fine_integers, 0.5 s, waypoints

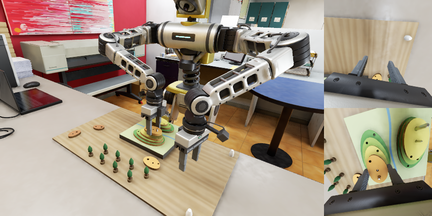R 367 33 88, 0 0 -100, -100 0 0, 51. L 469 250 100, 0 0 -100, 98 -18 0, 57. Base. Camera 894 417 496, -76 -50 -43, -56 82 4
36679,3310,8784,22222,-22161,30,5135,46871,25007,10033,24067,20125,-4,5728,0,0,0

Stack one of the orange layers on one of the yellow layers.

36702,3284,7567,22278,-22141,70,4177,46867,25009,10023,24068,20126,-7,5728,-26,-5,-4
